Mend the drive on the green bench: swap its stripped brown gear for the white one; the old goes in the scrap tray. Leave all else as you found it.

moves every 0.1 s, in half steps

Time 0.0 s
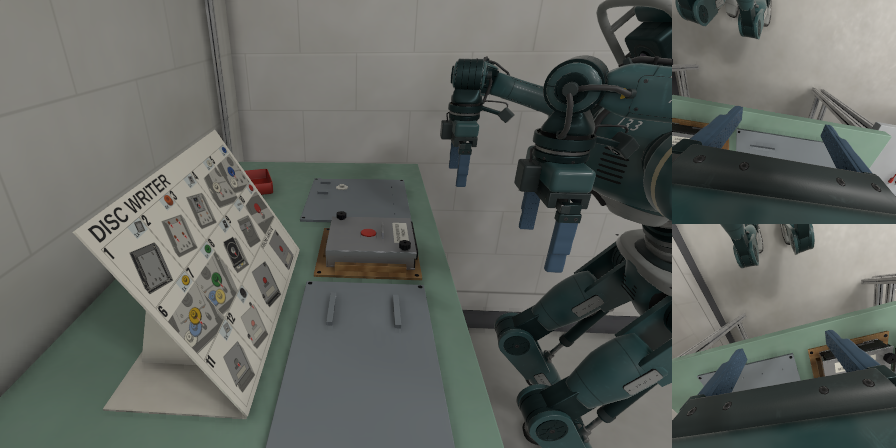C527 R568583476500600500488500401110e596538544 L571573379499600500488500401110e635524338

R500500500500500500460 L500500500500500500460
R499500497500510500460 L504502506500510500460
R499500493500528500460 L509504518500528500460
R499500488500552500460 L516508532500552500460
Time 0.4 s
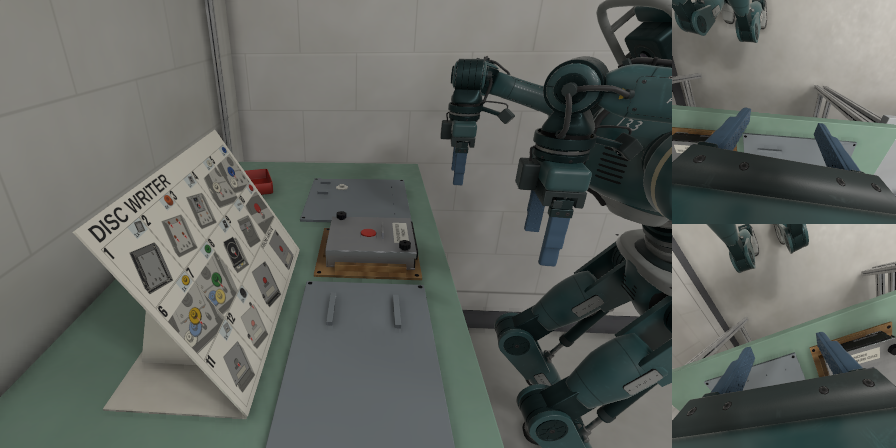C527 R568583475500600500474500403082e595538543 L572574381499600500474499403085e634525338

R499502484500572500460 L523512544500572500460
R497502479500586500462 L528514553501586498460
R496500476500592500500 L531514556501592498500
R496500476500596500500 L533514557500596500500
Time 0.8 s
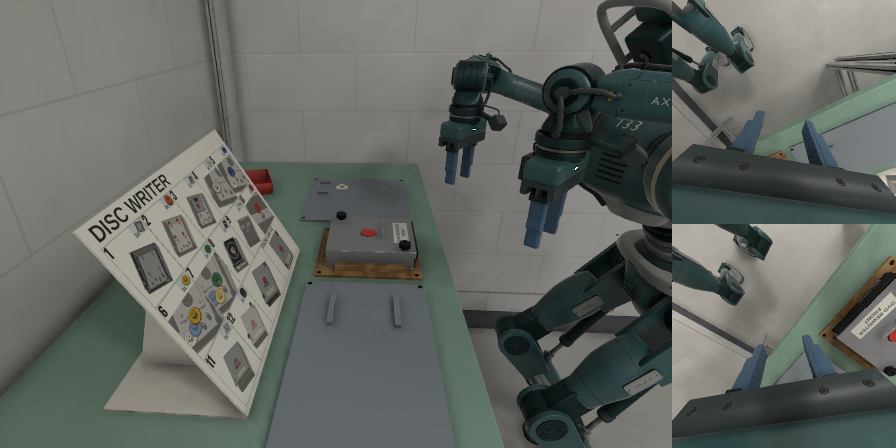C527 R567583470501600501422501438046e595535539 L579577392500600499422500437049e632524339

R498502477499598502500e503478479 L533514557502596501500
R498502477499598502500e505476480 L532514559503598499500
R497500479500598500500 L532514559501596498500
R495500478498598499500 L532514559500596500500
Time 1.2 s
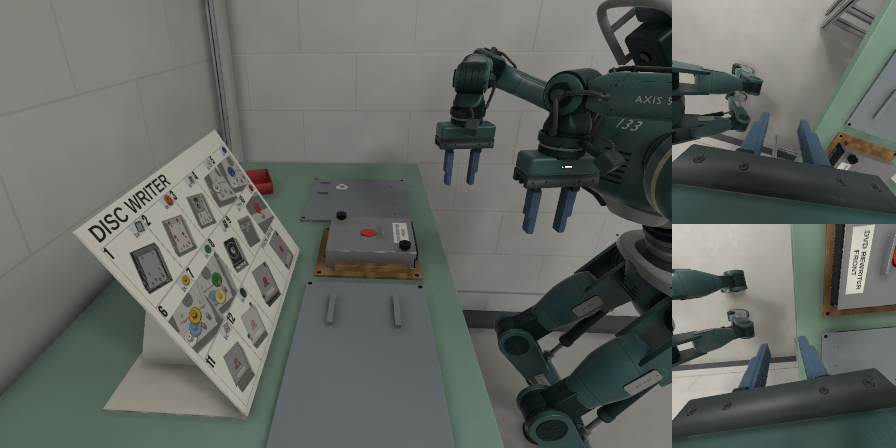C527 R566583466501600500400500504039e595531534 L586580405500600499400500504040e628522342

R496502476497598501500 L532514559502596501500
R498502477499596502500 L531514556503594499500
R498500477500596500500 L529514551501588498500
R498502477500598500500 L524512542500572500500e469494519
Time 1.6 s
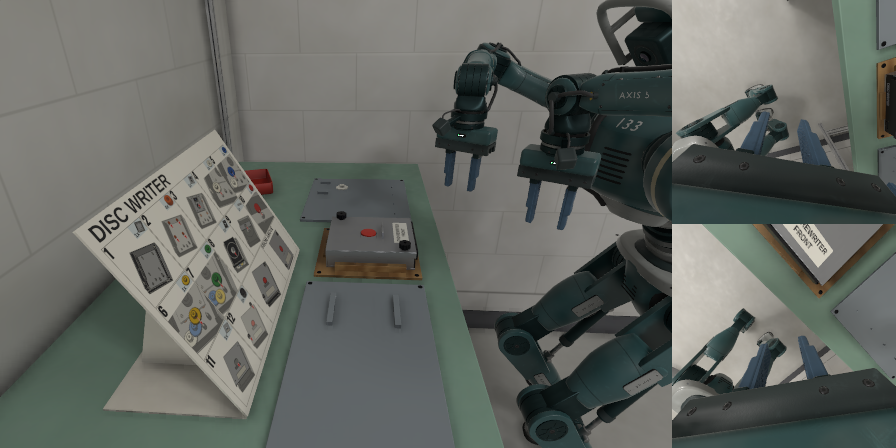C527 R566583461500600500427500568039e596528529 L592583416500600499424501565040e622518347

R497502479500596500500 L517508530502550501500e479498512
R497502479500594500500 L509504518503530499500
R497500479500588500500
R497500483500574500500e508482477
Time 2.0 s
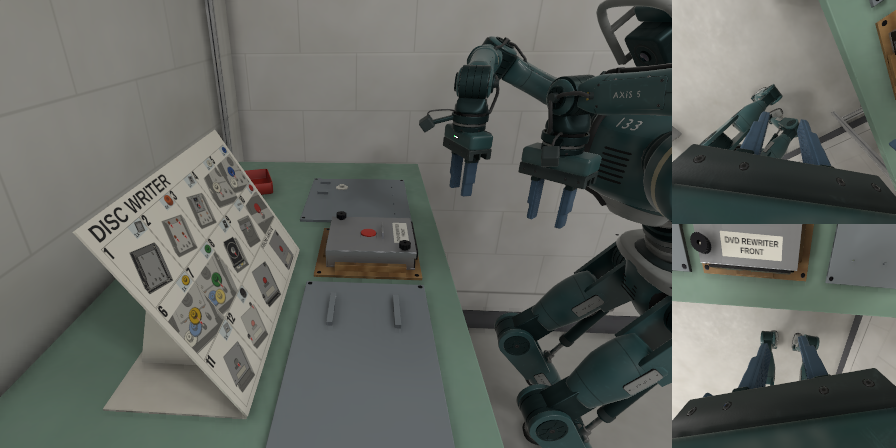C527 R565584456500600500485500599039e597524524 L594584419500600500437500578040e619518349

R499500488500552500500
R499500493499528502500 L500500500
hold
R500500500500502500500
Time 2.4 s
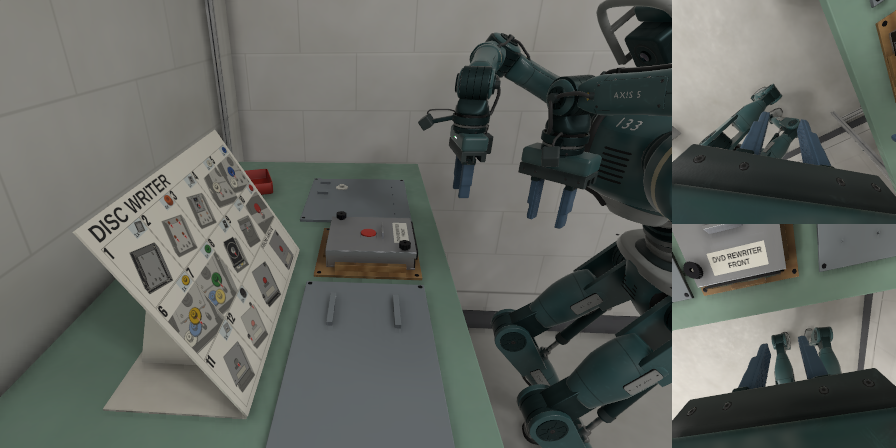C527 R565584455500600500504500600039e598522521 L594584419500600500437500578040e619518349

hold
hold
B504500500
B514499501
B528498502
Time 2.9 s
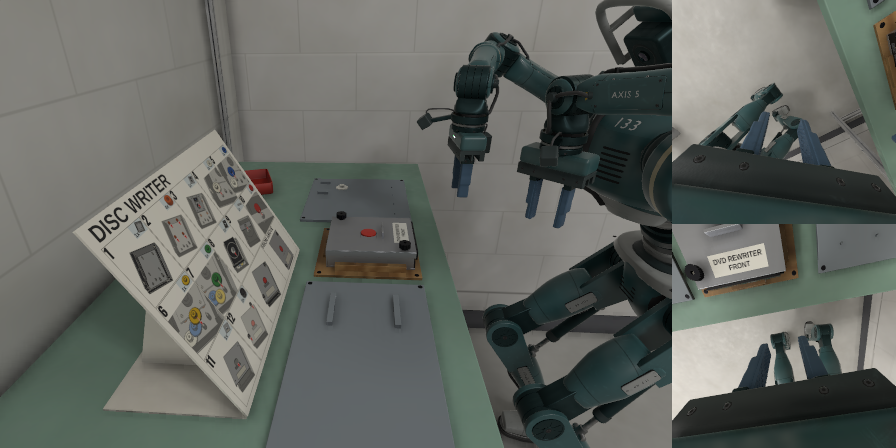C527 R564584455500600500504500600039e595522522 L593584419500600500437500578040e617518349

B541497504
B552496504
B558496505
B563496505
